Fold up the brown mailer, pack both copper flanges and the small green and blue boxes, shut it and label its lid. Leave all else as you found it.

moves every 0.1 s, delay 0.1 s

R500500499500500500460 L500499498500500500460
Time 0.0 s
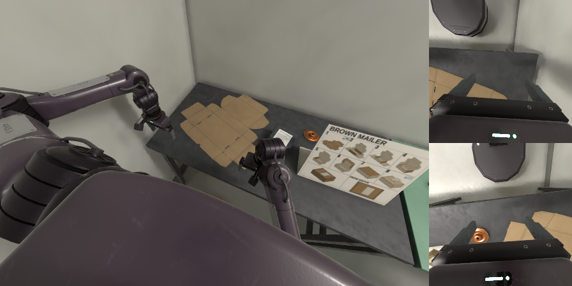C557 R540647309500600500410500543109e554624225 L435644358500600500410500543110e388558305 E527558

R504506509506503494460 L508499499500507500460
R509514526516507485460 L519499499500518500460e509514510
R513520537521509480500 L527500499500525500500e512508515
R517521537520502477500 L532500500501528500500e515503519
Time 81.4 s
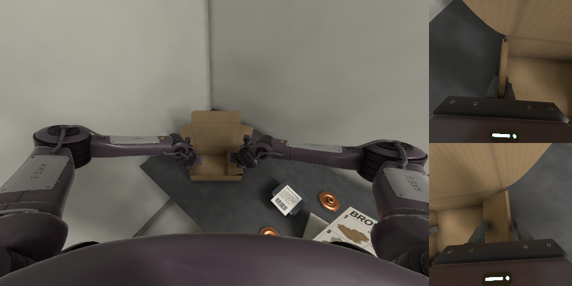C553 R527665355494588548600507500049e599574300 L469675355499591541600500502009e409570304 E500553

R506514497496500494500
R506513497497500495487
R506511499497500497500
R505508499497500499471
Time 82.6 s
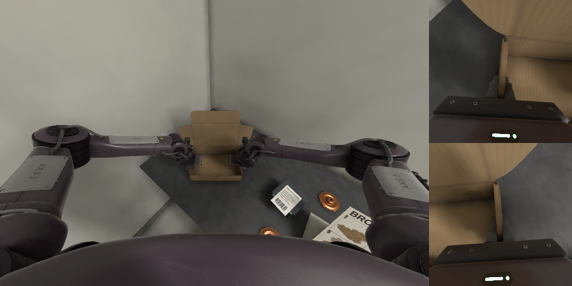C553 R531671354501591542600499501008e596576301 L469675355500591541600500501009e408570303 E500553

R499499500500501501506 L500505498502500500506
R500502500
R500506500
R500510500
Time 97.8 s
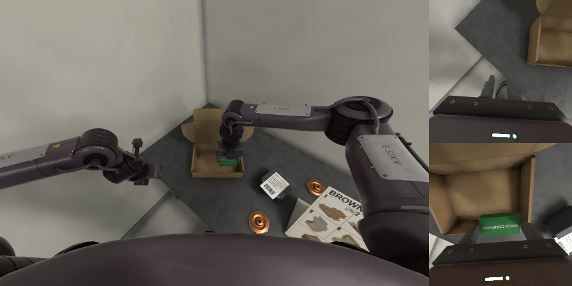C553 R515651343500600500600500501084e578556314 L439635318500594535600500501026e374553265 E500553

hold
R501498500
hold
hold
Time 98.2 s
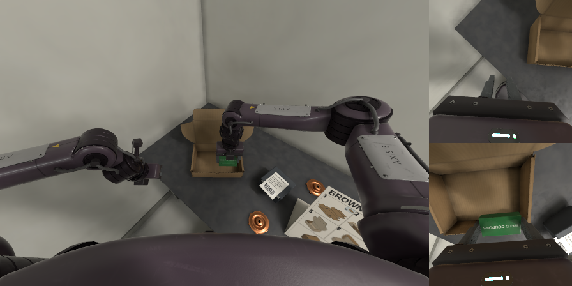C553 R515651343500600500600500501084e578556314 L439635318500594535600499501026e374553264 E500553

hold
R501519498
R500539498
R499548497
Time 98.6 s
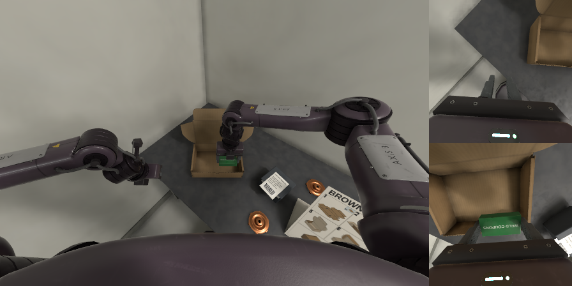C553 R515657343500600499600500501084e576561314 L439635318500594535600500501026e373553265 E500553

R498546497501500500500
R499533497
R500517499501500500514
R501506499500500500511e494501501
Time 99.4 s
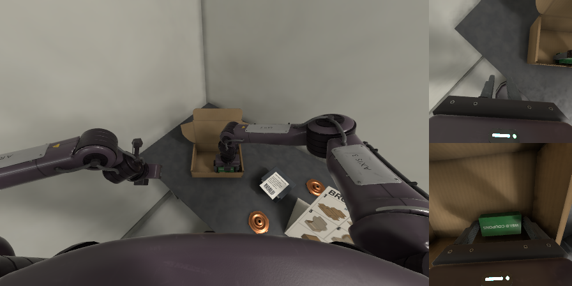C553 R514675342500600499600500501095e571568314 L439635318500594535600500501026e374553265 E500553

hold
R501499499
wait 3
R501473499
R501448499
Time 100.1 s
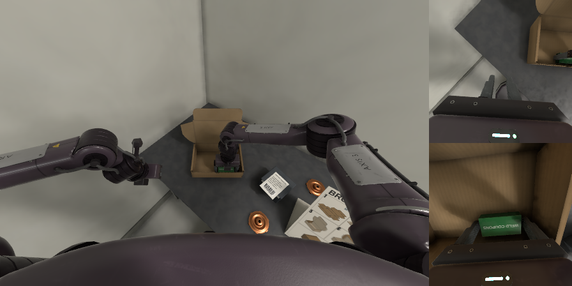C553 R514674342501600499600499501095e572566314 L439635318500594535600499501026e374553264 E500553

R506442499500502500500
R513449498500504500505
R528461500500510500500e525478494
R544476502500516500500e532477489
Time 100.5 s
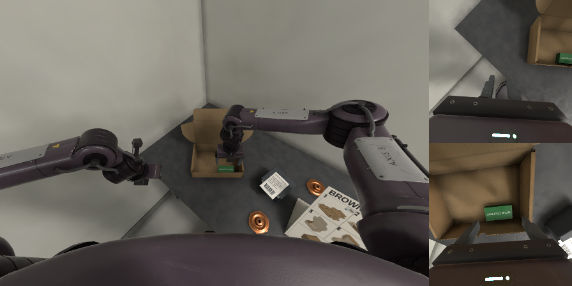C553 R518651343500600500600500496095e582554313 L439635318500594535600499501026e374553265 E500553

R555487503499519500500e537484484
R560494502499521500500e539493480
R562497500500523500500e539497475
R562497500500523500500
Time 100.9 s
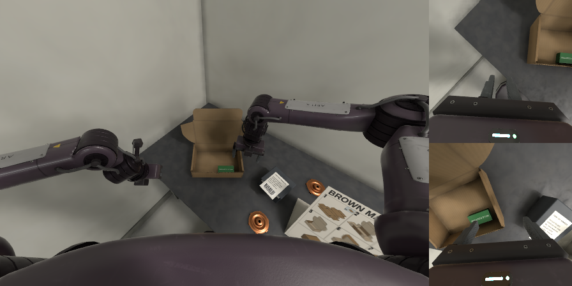C553 R542646345500600500594500466100e600549303 L439635318500594535600500501026e373553264 E500553

R561498499500522500500
R560497499500522500500
R561495497500523500500
R561495495500522499500
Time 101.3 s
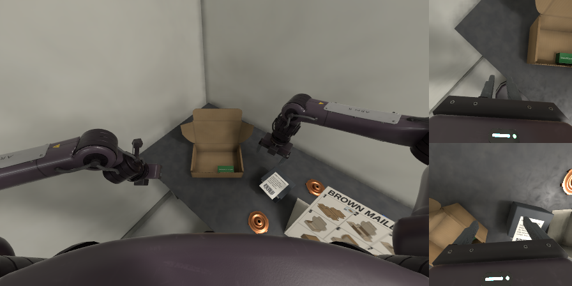C553 R569645345499600500576500435100e615550290 L439635318500594535600500501026e373553264 E500553

R561496491500522499500
R560497488500522500500
R560498487500523500500
R559499487500523500500e512499475
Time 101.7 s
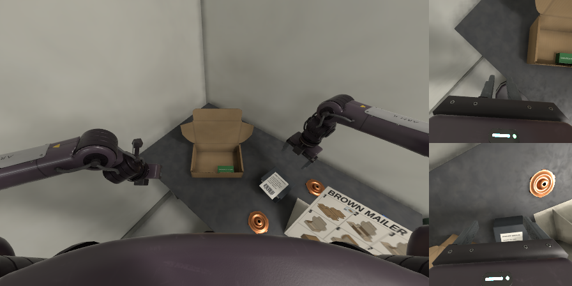C553 R596643342500600500550500413100e624551276 L439635318500594535600500501026e373553264 E500553

R557501483500522499500e510497476
R555502479500522499500
R553503474500522500500
R551503470500522500500
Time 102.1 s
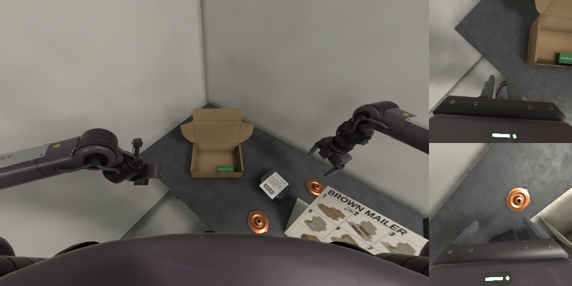C553 R622644335500600500517500401100e628550264 L439635318500594535600500501026e373553265 E500553

R547504465500523499500
R543505461500523499500
R543506458500522500500
R543506458500522500500
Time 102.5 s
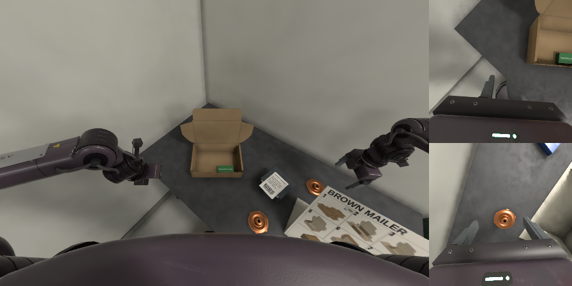C553 R643647319500600500482500402100e631552250 L439635318500594535600500501026e373553265 E500553

R544508460500522499500
R543510462500522499500
R542511460500523500500
R542510457500523500500
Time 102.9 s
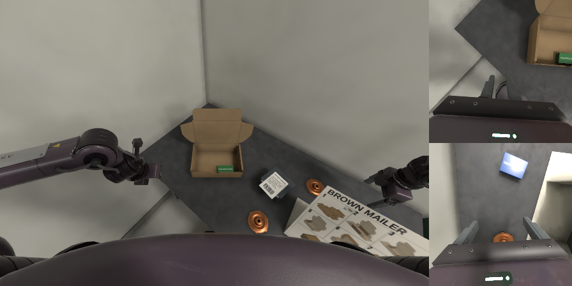C552 R663651302500600500449500414100e631552242 L439635318500594535600500501026e373553265 E500553

R542508454500522500500
R539507457500520499500
R523504473500513499500
R506500491
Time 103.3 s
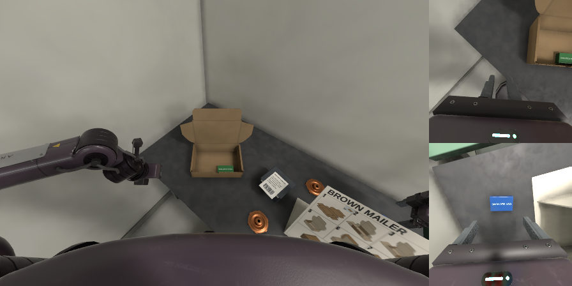C552 R681655284500600500425500434100e631552241 L439635318500594535600500501026e372553265 E500553

hold
hold
hold
hold
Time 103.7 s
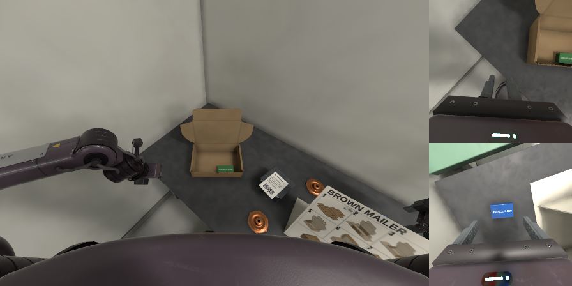C553 R682655284500600500424500435100e631552240 L439635318500594535600500501026e373553265 E500553

hold
R498499499
hold
hold
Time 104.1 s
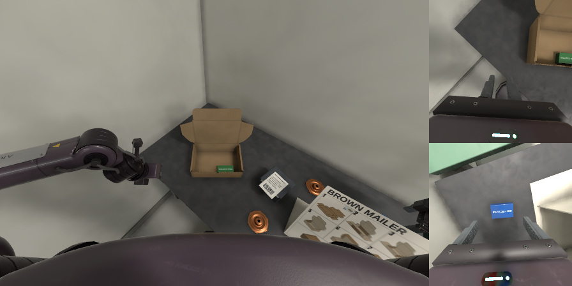C552 R681655284500600500424500435100e631552240 L439635318500594535600500501026e372553265 E500553

R498499499
hold
R499509498
R499526497
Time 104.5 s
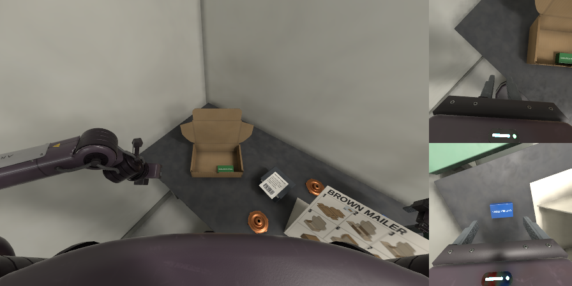C552 R681657284500600500424500435100e631552241 L439635318500594535600500501026e373553265 E500553

R499537497
R499538497
R498532497
R498521497
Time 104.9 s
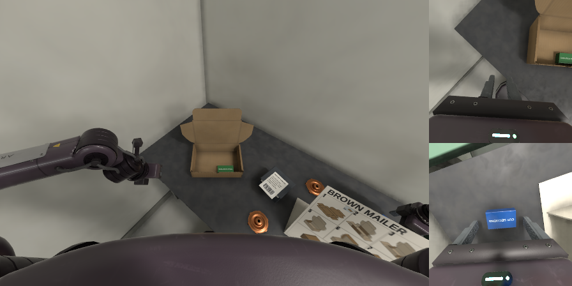C553 R681673282499600499424499435100e631555250 L439635318500594535600500501026e372553265 E500553

R499511497
hold
hold
hold
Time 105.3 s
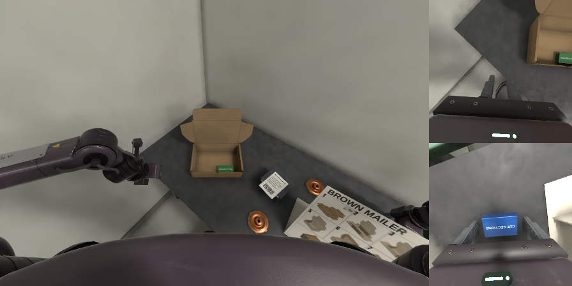C552 R681677282500600500424500435100e630556252 L439635318500594535600500501026e373553265 E500553

R499499500500500500460
R499499500500500500460
R499499499500500500460
hold
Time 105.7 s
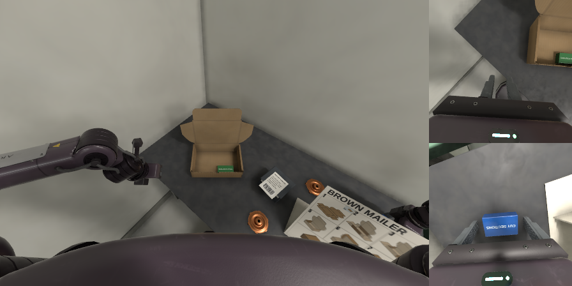C553 R681677282500600500424499435093e630557252 L439635318500594535600500501026e373553265 E500553

R499499499500500500460
R499499499500500500460
R499498499500500500490
R499498499500500500490
R499499499501500500490
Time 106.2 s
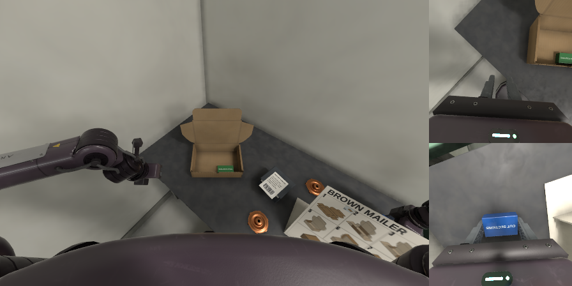C553 R681677282499600500424499435069e630557252 L439635318500594535600500501026e373553265 E500553

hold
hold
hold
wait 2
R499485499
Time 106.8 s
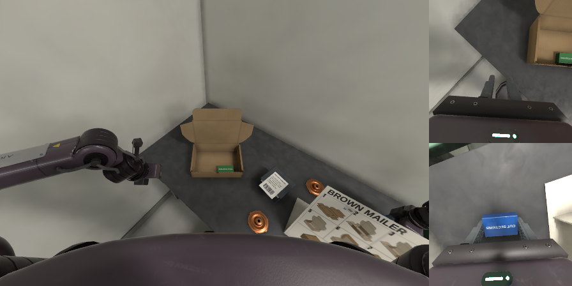C553 R681677282499600500424500435069e630557252 L439635318500594535600500501026e373553265 E500553

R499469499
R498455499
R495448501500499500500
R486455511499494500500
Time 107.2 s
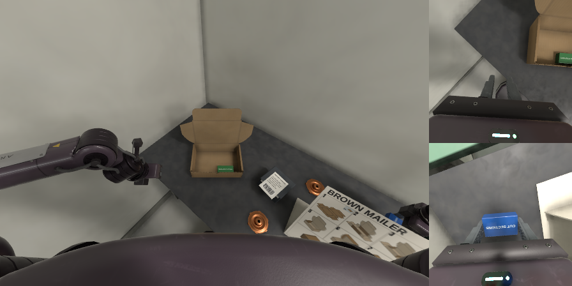C553 R681662282500600501424500435069e631551239 L438635318500594535600500501026e372553265 E500553

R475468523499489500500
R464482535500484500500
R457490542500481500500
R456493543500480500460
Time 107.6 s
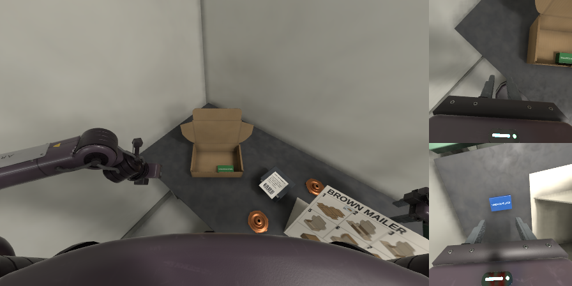C552 R666650297500600500441500419059e631551238 L439635318500594535600500501026e373553265 E500553

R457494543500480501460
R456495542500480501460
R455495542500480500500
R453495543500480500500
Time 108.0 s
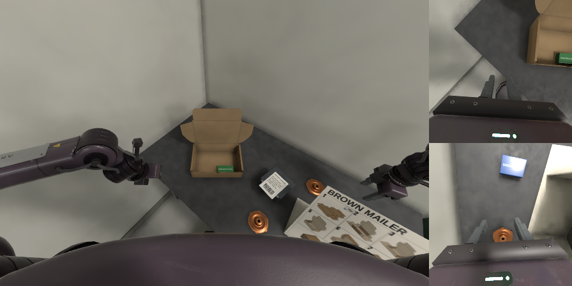C553 R649648313500600500465500406051e631552248 L439635318500594535600500501026e373553265 E500553

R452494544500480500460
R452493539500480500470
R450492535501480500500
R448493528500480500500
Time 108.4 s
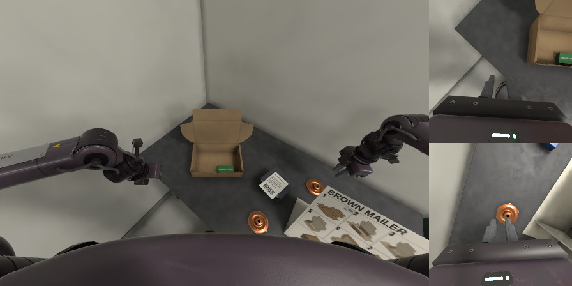C553 R628645331500600500496500400019e629553263 L439635318500594535600500501026e373553265 E500553

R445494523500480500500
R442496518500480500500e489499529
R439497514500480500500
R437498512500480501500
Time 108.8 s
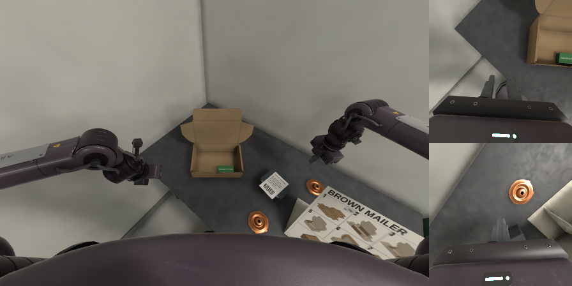C553 R603644341500600500527499404000e624554276 L439635318500594535600500501026e373553265 E500553

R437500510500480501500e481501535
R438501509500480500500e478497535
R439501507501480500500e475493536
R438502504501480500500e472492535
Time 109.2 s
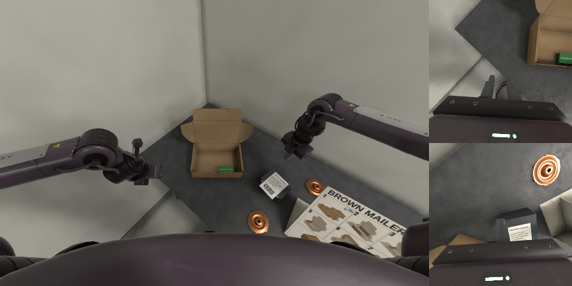C553 R575644345500600500555500416000e614553290 L439635318500594535600500501026e373553265 E500553

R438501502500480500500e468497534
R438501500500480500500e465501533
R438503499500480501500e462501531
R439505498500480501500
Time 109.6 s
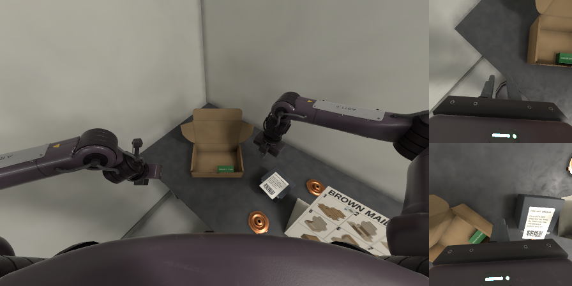C553 R548645346501600500578499438000e599551304 L439635318500594535600500501026e373553264 E500553

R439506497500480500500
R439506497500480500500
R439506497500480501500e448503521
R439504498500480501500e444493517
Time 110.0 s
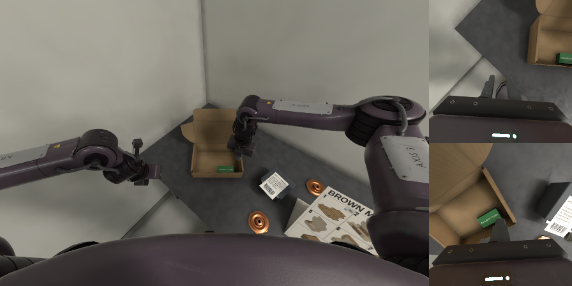C553 R520648344501600499594499465000e578554314 L439635318500594535600500501026e373553264 E500553

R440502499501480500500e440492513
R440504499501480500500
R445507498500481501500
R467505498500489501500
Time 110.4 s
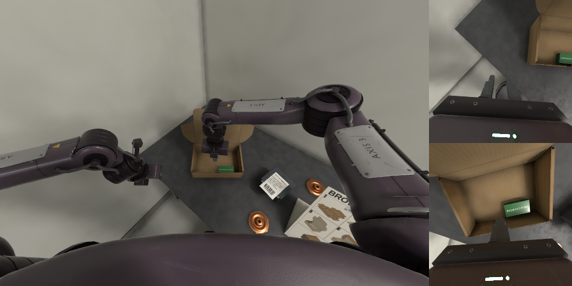C553 R493651344501600499600499495000e553553317 L439635318500594535600500501026e374553265 E500553

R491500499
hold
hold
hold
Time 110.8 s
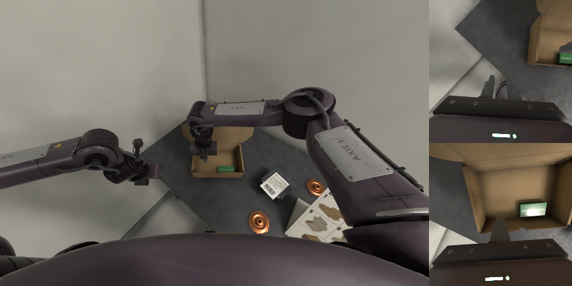C553 R488651343500600499600500501000e551553317 L439635318500594535600500501026e374553265 E500553

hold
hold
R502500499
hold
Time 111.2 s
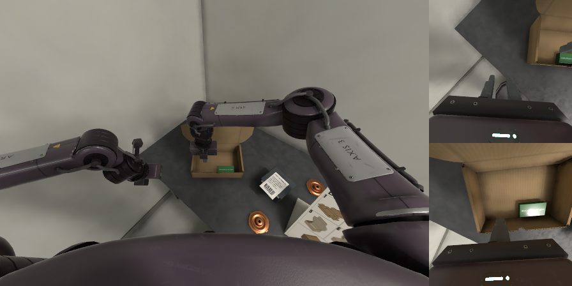C553 R488651344500600500600500501000e551553317 L439635318500594535600499501026e374553265 E500553

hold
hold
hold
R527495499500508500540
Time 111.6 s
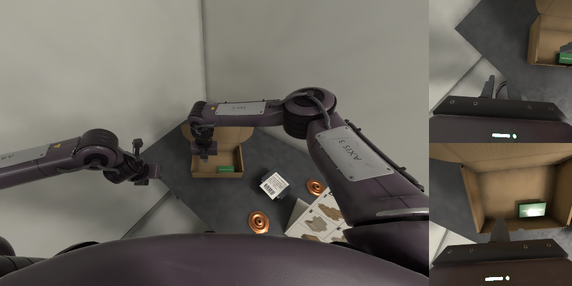C553 R488652344500600500600500501000e551553317 L439635318500594535600500501026e374553265 E500553

R554492500500516500540
R565491501500519500540
R565493501500520500540
R564493500500520500540
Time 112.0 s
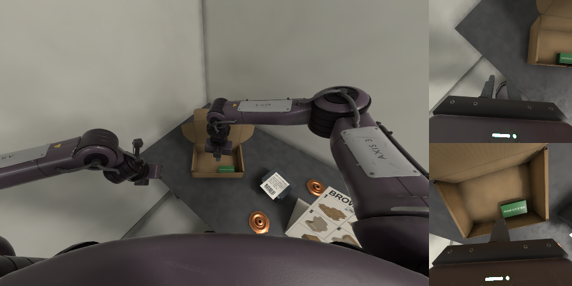C553 R510649345500600500597500478010e575551315 L439635318500594535600500501026e374553265 E500553

R564493500500519500540e551494482
R565494501500519500540e547494478
R565494501500520500540e543497475
R565494499500520500539e539495473
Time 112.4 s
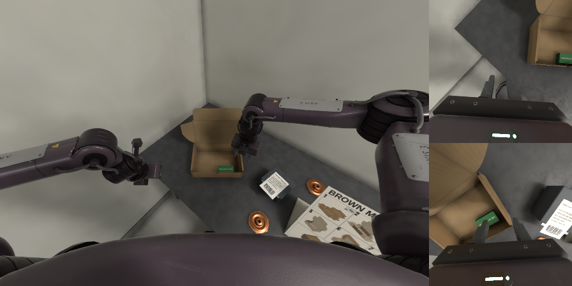C553 R538646346500600500586500449067e598549305 L439635318500594535600499501026e373553264 E500553

R565495497499519500500e535498472
R564496498499519499500e530500473
R562498498500519499500e526501473
R562498495500519500500e525499471
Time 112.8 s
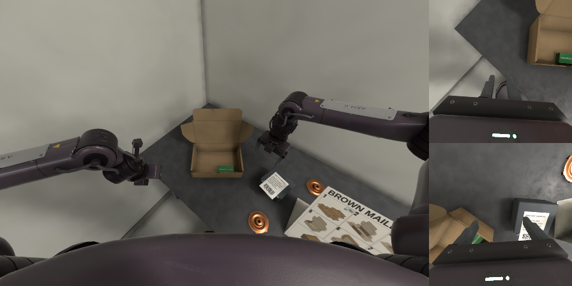C553 R566644346500600499567500426099e613548292 L439635318500594535600500501026e373553264 E500553

R563497492500520500500
R563497490500520500500
R562498487500519499500
R561499484500519499500
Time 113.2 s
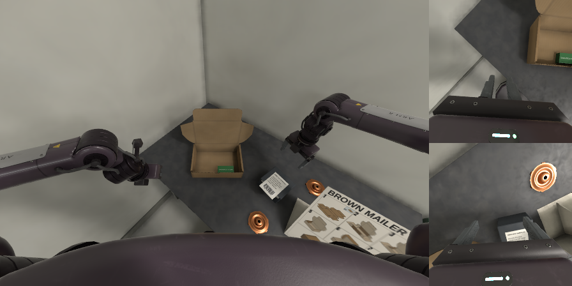C553 R595643343499600499542500409099e623549278 L439635318500594535600500501026e373553265 E500553

R560500481500519500500
R557502477500519500500
R554503473500520499500
R551505467500520499500
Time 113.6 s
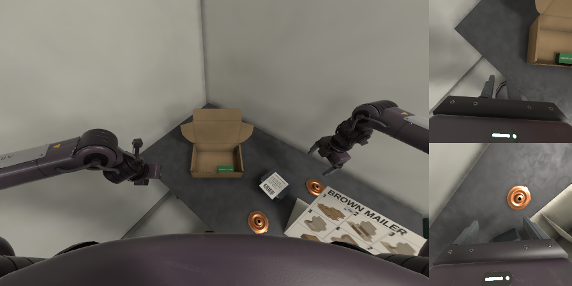C553 R624644334499600500509500400099e628551264 L439635318500594535600500501026e373553265 E500553

R548506461500519499500
R546507456500519500500
R544508454500520500500
R544509454500520499500
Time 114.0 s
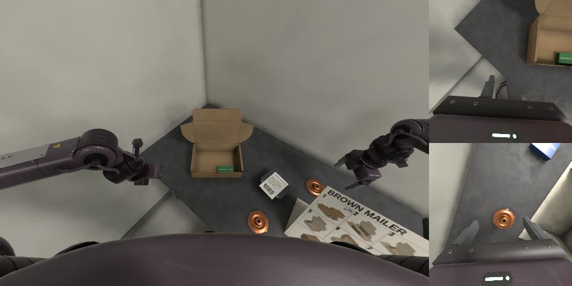C553 R643648318499600499482499402099e631552249 L439635318500594535600500501026e373553265 E500553

R544509456500519499500
R541508454500519500500e498504477
R538508453500519500500e498505478
R540509453500519500500e498503485
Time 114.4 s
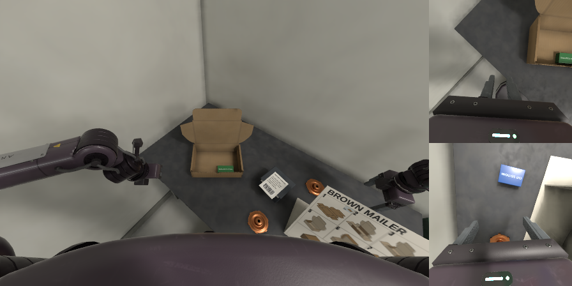C553 R663651298499600500454499411099e631552238 L439635318500594535600500501026e373553265 E500553

R540508457500518499500
R525504474500511499500
R508500491
R499499499
